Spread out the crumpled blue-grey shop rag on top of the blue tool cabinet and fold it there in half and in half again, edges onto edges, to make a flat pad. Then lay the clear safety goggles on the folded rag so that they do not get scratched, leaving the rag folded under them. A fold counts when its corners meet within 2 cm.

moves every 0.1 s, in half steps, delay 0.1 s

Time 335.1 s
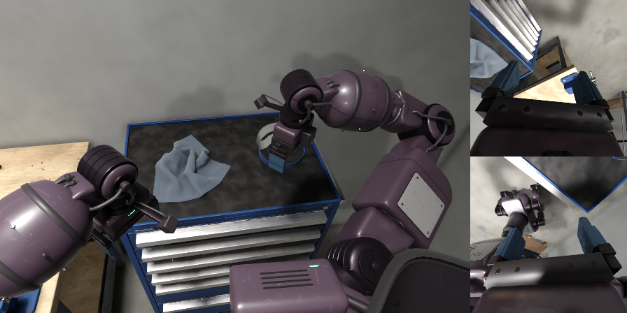C546 R531635386500600501559500581094e613619395 L450640334501600500441500419094e402609263

hold
R499506502e495510506 L499506502e495514506
R496518502498500499500e486534517 L496520502498500499500e485542516
R493532505e478558526 L493538505e473570530
R492544506497500497500e473578533 L492550506498500499500e467586537
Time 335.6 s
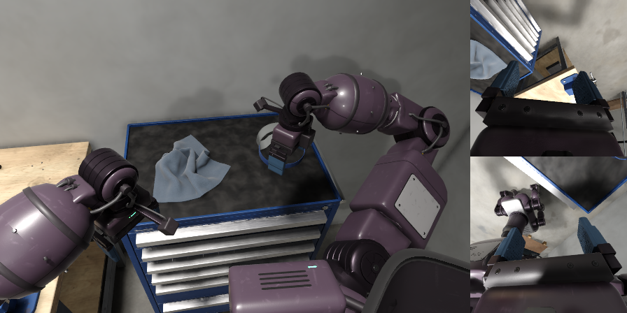C546 R531639386501600500559500581094e611626398 L450644335501600500441500419094e398618267

R495554506e473586533 L496556505498500499500e466590539
R497554503e480578525 L499552502498500499500e468584539
R500546500501500498500e486562514 L500544500e472576537
R500542500500500497500e492548506 L500540500e475570537
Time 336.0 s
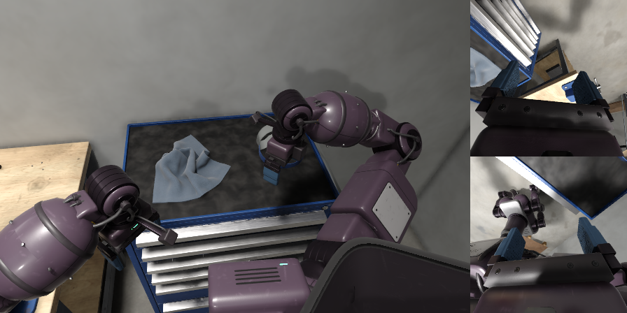C546 R530651387502600499559499581094e606643403 L449656335503600498441500419094e391637275

R500538500e496542502 L500538500e477564535
R501536498e498540499 L502538501e478562536
R500538500e500540497 L502538501e478564539
R500538500e500542497 L501538498e480566540
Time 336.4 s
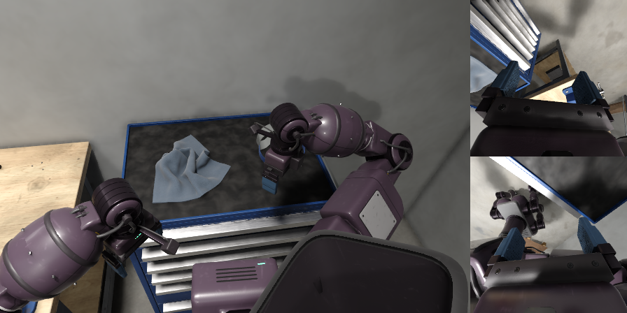C546 R530659387502600499559500581094e605652403 L449665336503600498441500419094e386651283

R501540498e501544496 L501538498e483566540
R503536497e501542496 L504534498e486560540
R504534498502500501500e504542493 L504534498e487560541
R504536498e505544491 L501536498502500501500e488556540
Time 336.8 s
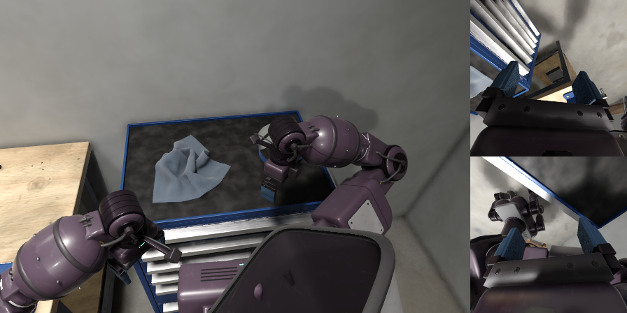C546 R530667387502600499559499581094e606661402 L449673335503600498441500419094e383665292

R505534497502500501500e502544491 L496540502500500500500e486558533
R504524495e499540494 L493536505498500496500e487552525
R504510495500500503500 L496522505e491532514
R504500498 L499508502498500499500
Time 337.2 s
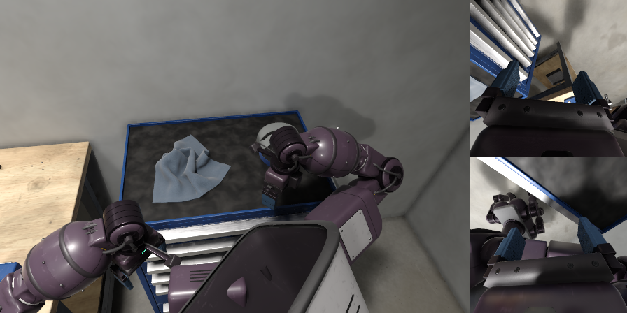C546 R531673386500600500559500581094e606669401 L448680336504600498441501419094e380675298

hold
R501502498
hold
hold
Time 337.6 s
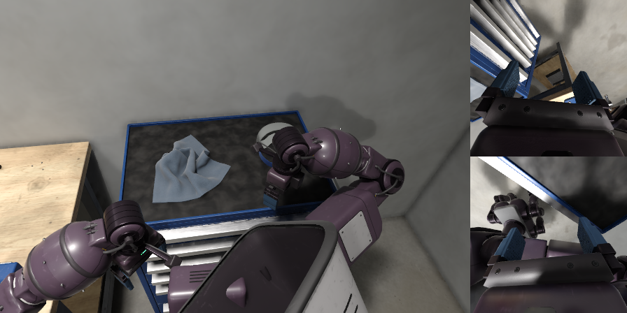C546 R531672386500600500559500581094e606669400 L448680336504600498441500419094e381675298

hold
R499502502
R495504503
R493504502497500500500e495506509
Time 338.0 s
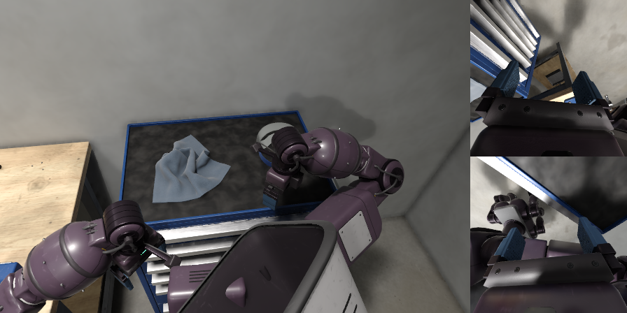C546 R531673386500600500559500581094e606669401 L448680336504600498441500419094e381675298

R492504504496500502500e493510512
R489506507495500503500e490512512
R486506507495500503500e490514515
R485506506493500502500e486512517
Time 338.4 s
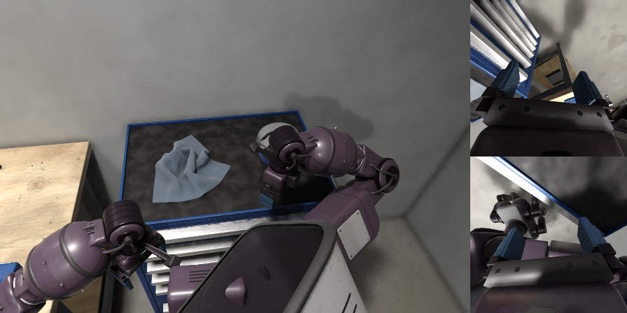C546 R529674387498600496559504581094e604671404 L448680336504600498441500419094e381675298

R484506507492500504500e482514519
R480508509490500502500e478516524
R477508509490500502500e478514524
R474508507490500502500e475512524
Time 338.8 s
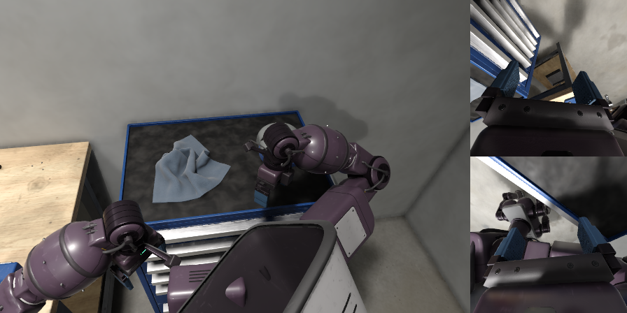C546 R524675389496599488559512580094e600674408 L448680336504600498441500419094e381675298

R471508507492500501500e473512527
R470510509492502501500e470514527
R467510509492502501500e466510526
R465508508490500500500e463506526
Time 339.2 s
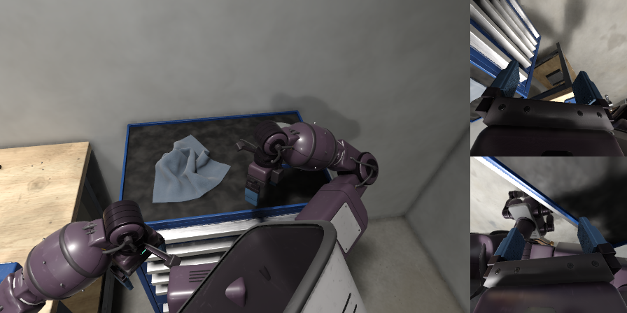C546 R518677391496598483559516579094e593677414 L448680336504600498441500419094e381675298

R462508505490500500500e463506526
R459508506491502498500e460502527
R500502503500500500500
hold
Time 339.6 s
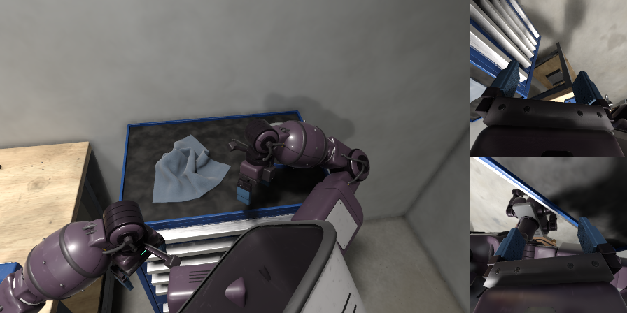C546 R514678391496598479559519578094e590677416 L448680336504600498441501419094e381675298

hold
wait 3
Le495478488
Le490452471
Le489440463
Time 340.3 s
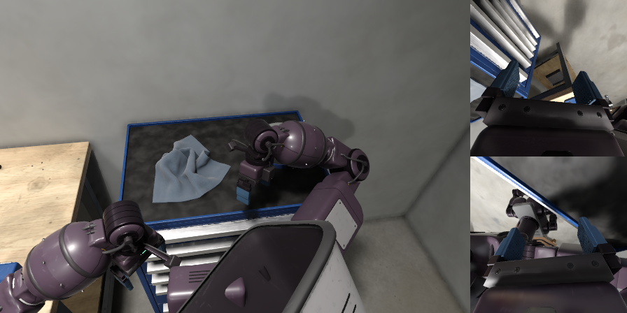C546 R514678391496598479559519578094e590677416 L448680336504600498441500419094e380670295

Le493434461
R500500500 Le498434462
Le501438464
Le503450471
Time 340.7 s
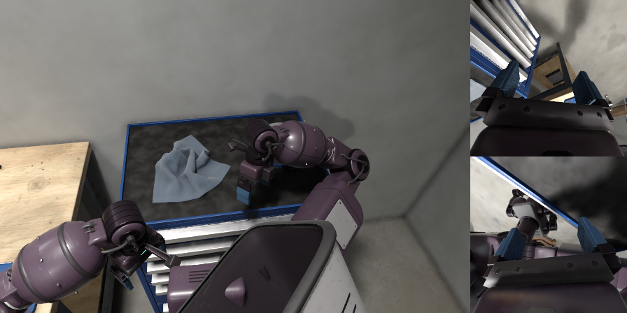C546 R514678391496598479559519578094e590677416 L448680336504600498441500419094e379656287

hold
hold
hold
hold
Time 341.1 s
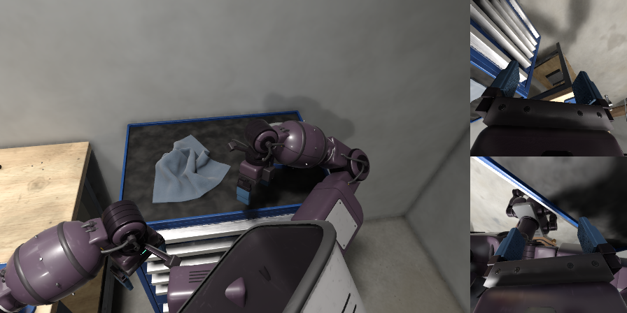C546 R514678391496598479559519578094e590677416 L448680336504600498441500419094e379653285

R502498501 L500496500
R503484500502500501500e486510511 L503482500502500501500e504516514
R504466498500500503500e478504518 L504464498e510520519
R499506504498500499500 L497504503e504482493
R499500502 L504488495503500505500
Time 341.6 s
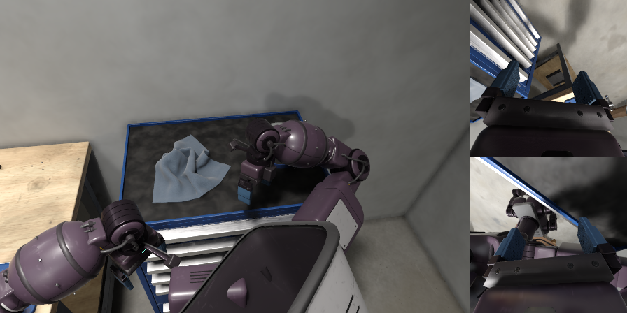C546 R514678391497598479559519578094e589678417 L447682336507600496441501419094e379657287

hold
hold
hold
hold
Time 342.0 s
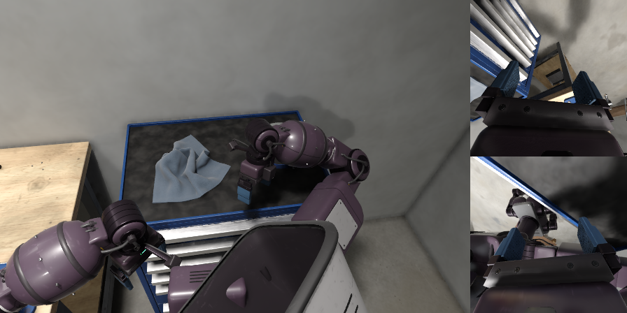C546 R514678391497598479559519578094e589678417 L448679335504600498441501419094e379654285

Re508490494
Re509482489
Re513480487
Re511478486
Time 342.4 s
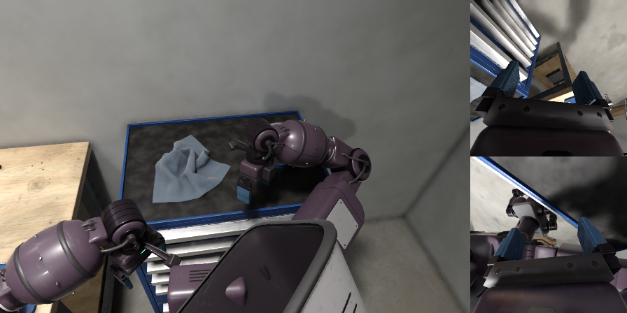C546 R515678391497598479559519578094e591675415 L448679336504600498441500419094e379653285

R500500500e515476484
Re514474483
Re513476485
Re513478485
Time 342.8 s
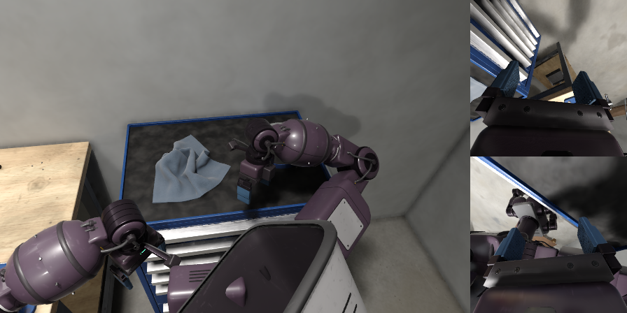C546 R514678391497598479559519578094e594669412 L448679336504600498441501419094e379653285

Re514476483
Re512474482
Re514472480
Re515470479
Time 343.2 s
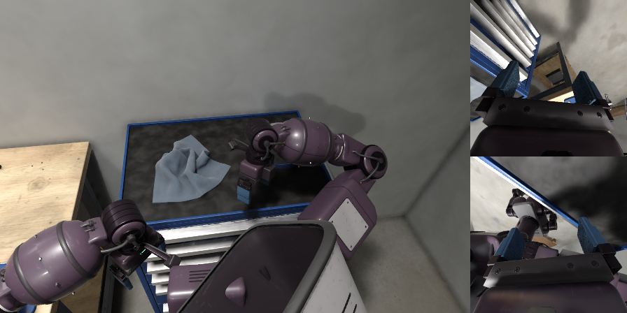C546 R514678391496598479559519578094e597664408 L448679336504600498441500419094e379653285

Re511472480
hold
hold
R500500500
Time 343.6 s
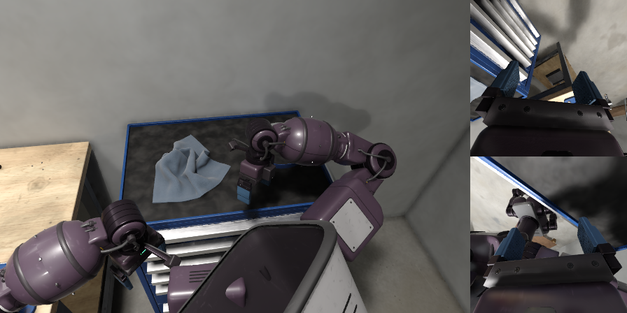C546 R515678391496598479559519578094e599660405 L448679336504600498441501419094e379653285

hold
hold
hold
R501494498e489524520 L503490500e501514511
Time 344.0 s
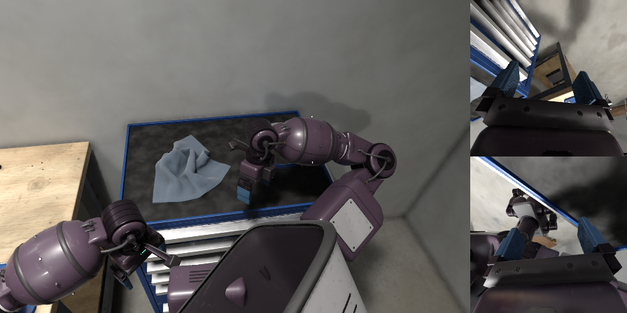C546 R515678391496598479559519578094e599660405 L448679336504600498441501419094e379653285

R506482499500502497500e474542541 L505472497502500501500e508526522
R507466501e468536546 L507454498502500504500e516520521
R505452497500500500500e468512536 L505444497e524504512
R501444496502498504500e469496529 L503446497e523496501
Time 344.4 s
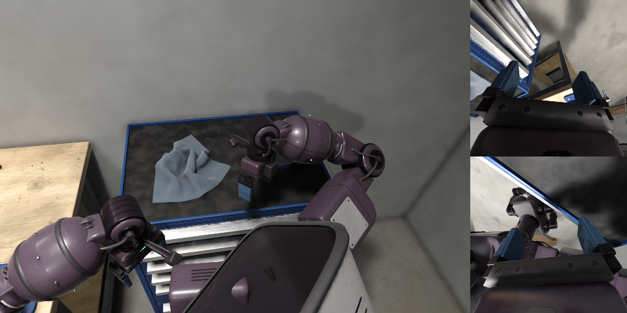C546 R516671391496598479560519578094e594667413 L449671335502600499441500419094e383656289

R492450501e469486522 L496460502e521498494
R488468505e479480514 L493478505497500497500e520502488
R491490505498500496500e483494512 L493496505498500496500e514514493
R495502503e484508510 Le504518498
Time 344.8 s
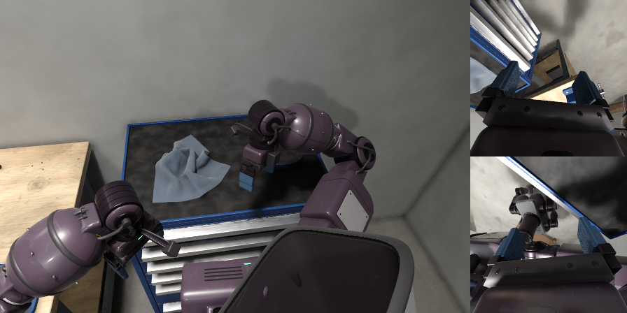C546 R515662391495598480560519578094e589663416 L449663335503600498441500419094e387656287

L495508503
R497502503
hold
R503498497500500500460 L504496498500500500460
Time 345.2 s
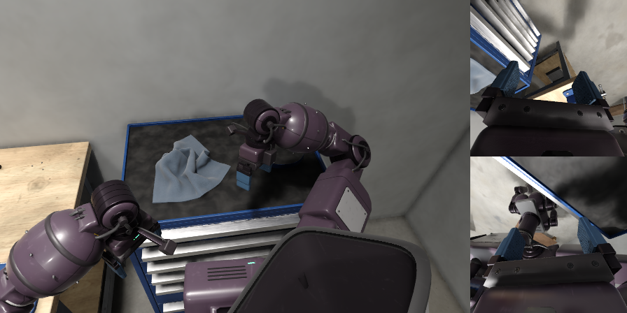C546 R514663391497598480560518578094e587665417 L448664336504600498441501419094e387658288

R490506518501514498460 L498506527497490497460e505486504
R476512542506534499460 L499508561494478492460e511464509
R474514554508546499500 L502506579493472489466e515450513
R473514555508550496464 L503508582496470489500e520450516
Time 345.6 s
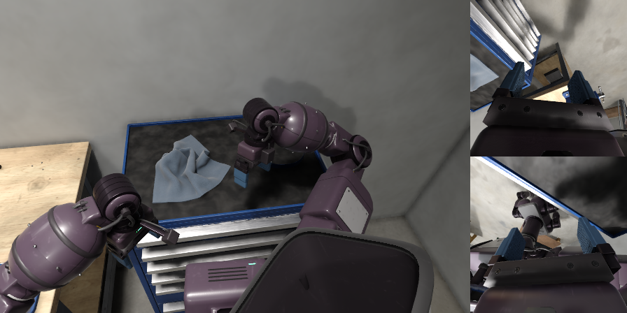C546 R511664397494598483572516567079e588664417 L448665344508600495450500413063e389652290

R469518557508552496500 L499512584496470489500e523454519
R472520557508550496500 L499512584496470489500e527464524
R474520557507550495500 L501514584497468487500e529488534
R473522555507550495500 L501516584499468486500
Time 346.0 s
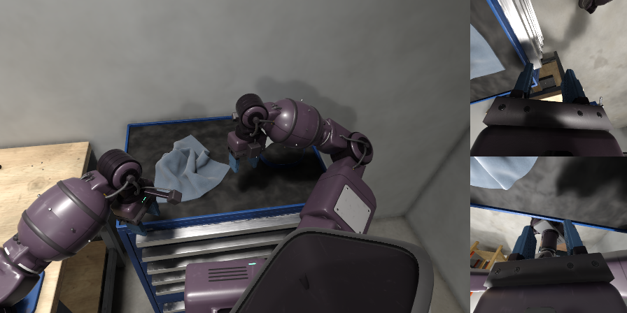C546 R505669409493599491593510536050e587660417 L448668362517598494471499404050e395645296

R471526554508550494500 L500520585500470487500
R473530553506548492500 L500524585500470487500
R474532551504548493500 L501526584500468487500
R476536548504550493500 L501530581500470487500
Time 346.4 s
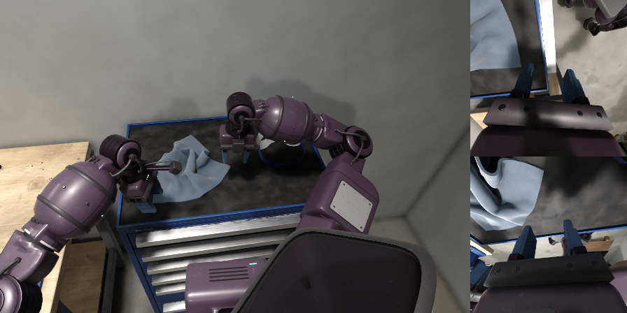C546 R499675421496600497600504501050e583655418 L448673380528596498494500400050e401649305

R481542542502538494500 L500538572502476491500
R485544531503522497500 L501544562502486494500
R489540520501512498500 L500544544
R494534511 L500542526501498498500
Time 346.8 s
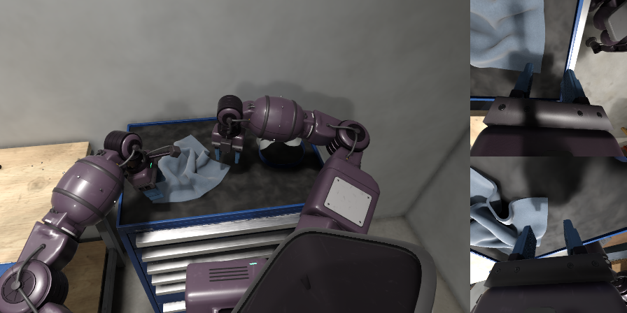C546 R495684429500600500597500476050e581652418 L448681395534594503508500400050e408655313

R496522505 L500528510
L500510503
hold
hold
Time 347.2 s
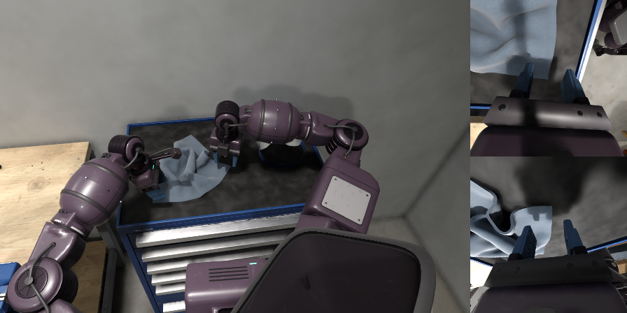C546 R495688430500600500597500475050e581652418 L448686397534594503509500400050e408657313

R502518501 L497518500
R502534504 L496536502
R501540506 L496544502
R501538506 L496540502
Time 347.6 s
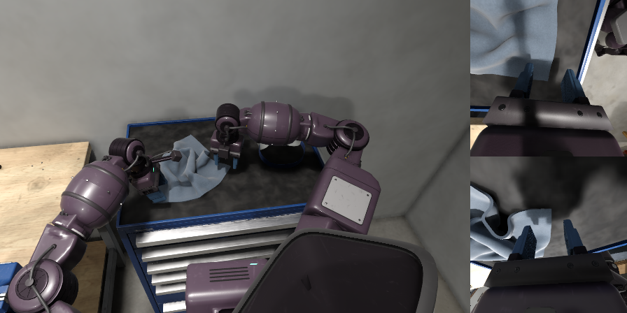C546 R495692431500600500597500476050e581653418 L447691397534594503509500400050e408660313

R500538503 L497538500
R502538501 L499538502
R500524500 L499524502
L500508500
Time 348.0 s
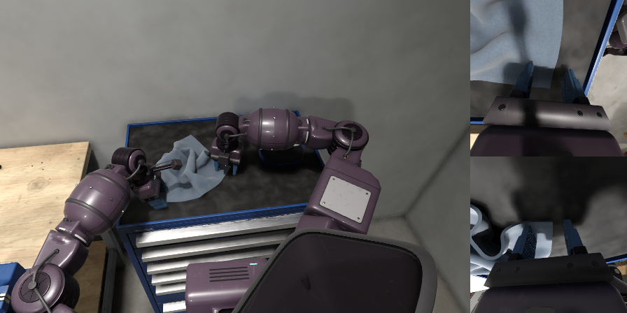C546 R495700431499600500597501476050e582653418 L447698398534594504509501400050e407664313

hold
hold
R497508503498500499488 L499508504497500500487
R493506505498500499475 L498506509497500500475
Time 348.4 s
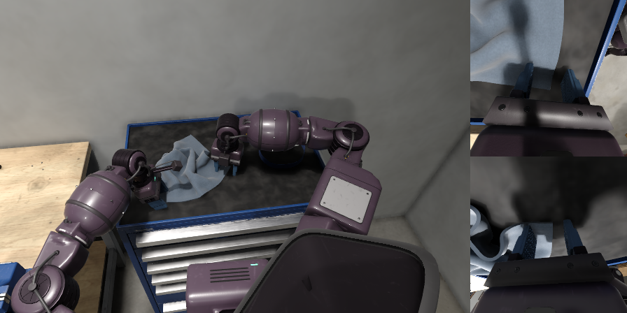C546 R495700431499600501597501476049e582653418 L447698398534594504509501400050e407664313

R491506505 L498506512
R489506507500500497463 L500506510497498500469
R493506505 L501506508
R496506505498500499490 L500506510498500499493
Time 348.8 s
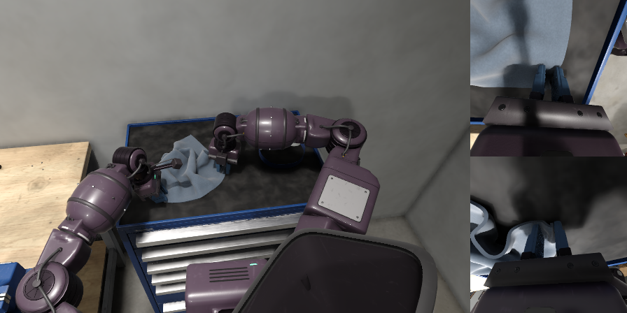C546 R493700432499600501597501476013e579651418 L447698400533594504510501400013e409664314

R495506506498500499494 L500506510498500499493
R492506506498500499494 L500508510
R493508505 L500508510
R496506505 L501506508
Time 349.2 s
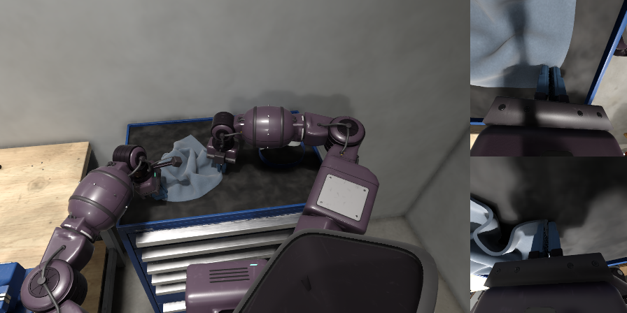C546 R491699433499600500597501476005e578649419 L446698401534594503510500400005e411664316

R496506505 L499506507
R495504503500500500490 L499506507500500500490
hold
hold
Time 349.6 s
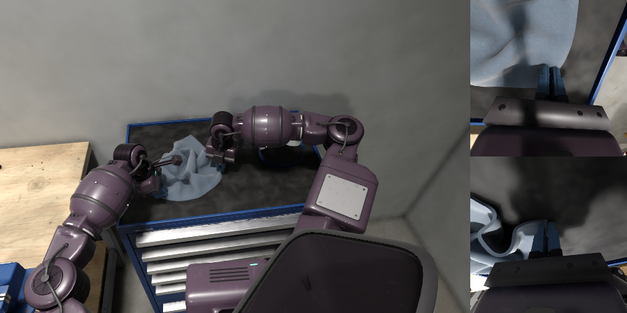C546 R491699433499600500597501476004e577648419 L446698402534594503510500400004e412663316

L499504502
hold
R500502503 L499502502
R501484506502498501500 L503480503494490501500
R502462507505494504500 L510454503487478500500
R504436508508492506500 L520424504483468499500
R505422509508490506500 L527410502480460496500
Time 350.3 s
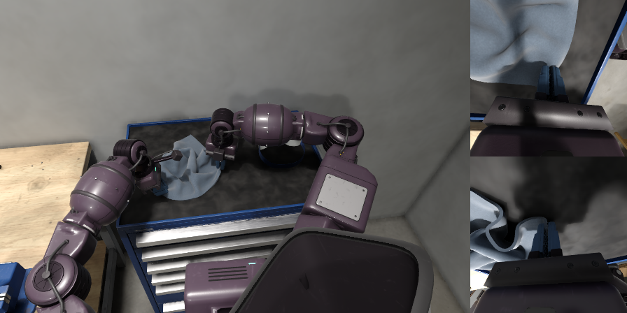C546 R491691435496600503598504479004e579650418 L449689403534594501524492403004e415657318

R504420514508490506500 L529408503478458495500e538432510
R503424518508490506500 L532414503478458492500e539422506
R505422519509490508500 L537412502479458491500e544418503
R506420518509490508500 L543412501480458489500e548424501
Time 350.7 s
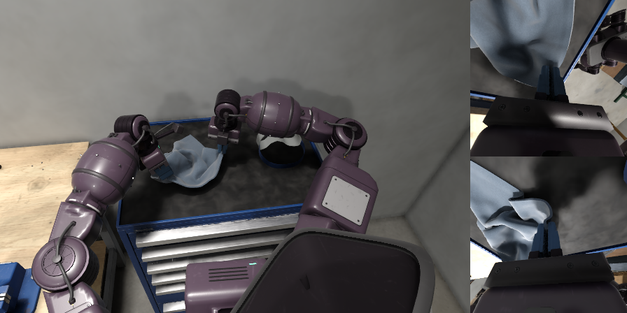C546 R492676438491599508599510486004e579650418 L455671404538592497549477416004e424641320

R506422521508488509500 L548414501482458488500e546436501
R507424526506488508500 L550422502483458486500e540448502
R507426529506490508500 L554426503484458485500e534458499
R507422529508490509500 L561424501484458485500
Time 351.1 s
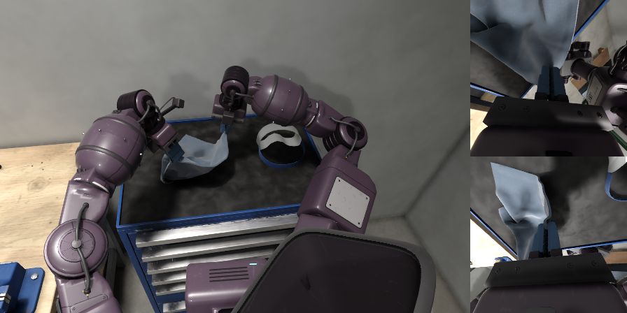C546 R493658443484598512599516495004e578648418 L465653404548588498569462439004e433629320

R510424532508490509500 L565428499485458483500
R509428536508490509500 L567434500488458480500
R508432540508492509500 L570440500489458478500
R510430542508492509500 L575440500489458478500
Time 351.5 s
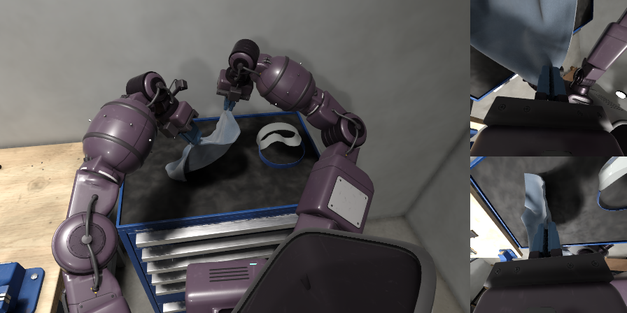C546 R496642450477596516597523503004e576643418 L480637404558581507578447467004e437622318

R513430544507490511500 L579442498492460478500
R515434548507490511500 L579448498495460478500
R514442550507492511500 L577456501496460479500
R514446550506492508500 L575460500498462477500e502478488
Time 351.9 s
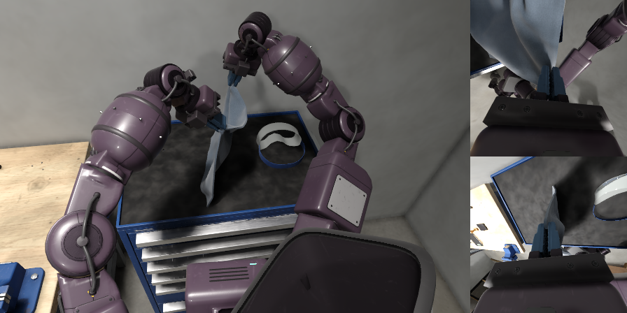C546 R499626460469593518595530510004e572636416 L497625404566572522574433494004e439615315

R515452548506494508500 L571464499499466479500e498492496
R510462542505494507500 L558472498501472483500e498498499
R505480525503496505500 L534484499500484490500e500500500
Re495502503 L513496500
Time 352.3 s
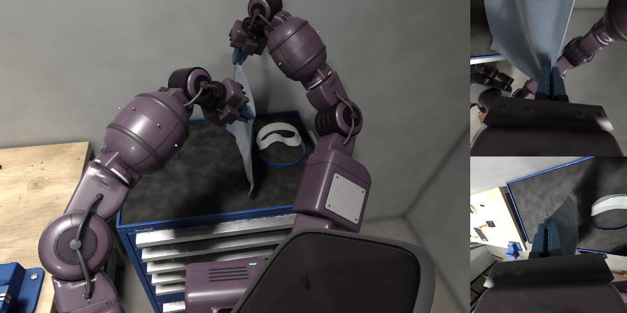C546 R501617469463591520592535516004e568630414 L512617404568563538564424510004e439613314

hold
R497504503
L498498499
hold
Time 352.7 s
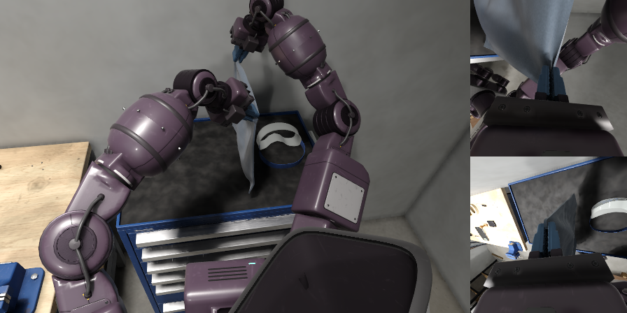C546 R501617470463591520592535516004e568631415 L511618404569562538564424511004e439614314

R501498498
hold
R499500502
hold
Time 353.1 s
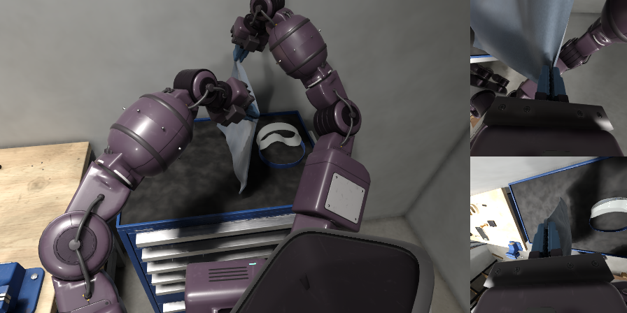C546 R501617469463591520592535516004e568631415 L511618404569562538564424510004e439614314

L501498498500498500500
L500500500
hold
hold
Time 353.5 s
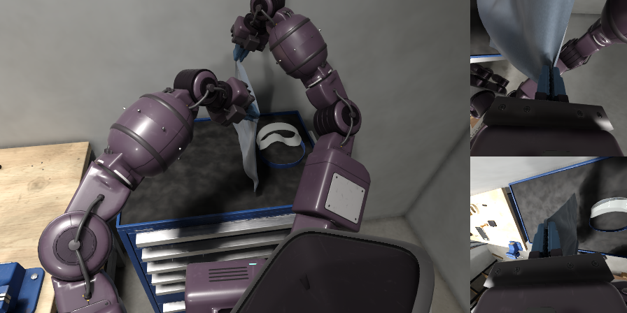C546 R501616469463591520592535516004e568631415 L512618404568563538564424511004e439614314

hold
hold
hold
hold
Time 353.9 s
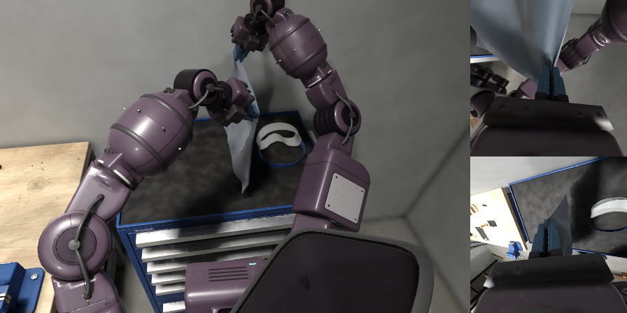C546 R502616469463591520592535516004e568631415 L512617404568563538564424511004e439614314

hold
hold
hold
hold
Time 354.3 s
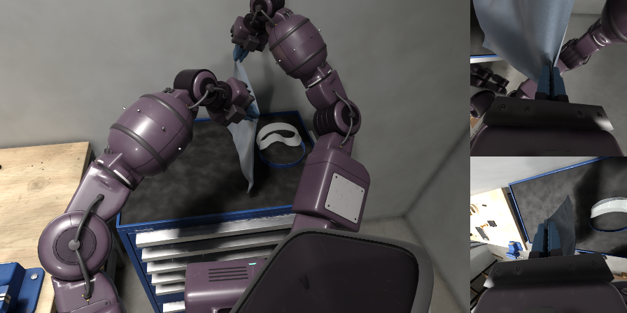C546 R502616469463591520592535516004e568631415 L512618404568563538564424511004e439614314

hold
hold
hold
hold
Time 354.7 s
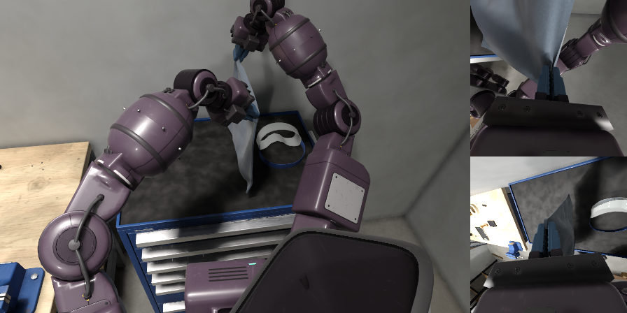C546 R501616469463591520592535516004e568631415 L512618404568563538564424511004e439614314

hold
hold
hold
hold
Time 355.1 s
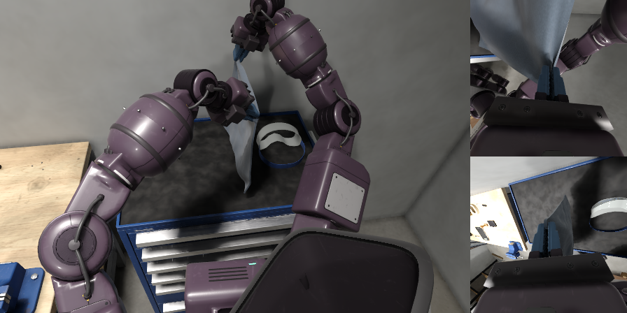C546 R501616469463591520592535516004e568631415 L512618404568563538564424511004e439614314

hold
hold
hold
hold
